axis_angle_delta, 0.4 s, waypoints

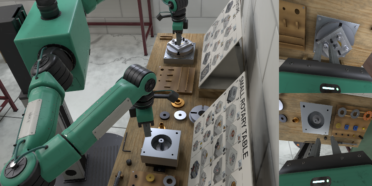R 377 -421 204, 0 0 -100, 3 -100 0, 30. L 570 213 114, 0 0 -100, 24 97 0, 20. Base. Camera 410 -1024 906, -5 74 -67, 99 -4 -12

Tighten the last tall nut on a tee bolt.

right position: 0.0 0.0 0.0; gripper: 3.0
left position: -0.1 0.0 0.1; rotation: 0.00 0.00 1.00 54.0
base: 0.0 0.0 0.0
